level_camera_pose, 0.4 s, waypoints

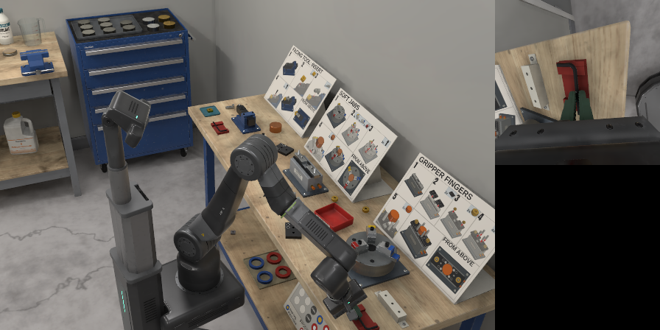R 335 1246 1079, 47 87 18, -81 50 -30, 5. Base. Camera 2168, 1 56 83, 100 -1 0
R584812520547587518419550470005 B500500500

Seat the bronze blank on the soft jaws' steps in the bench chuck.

R585792522527595514423530444000
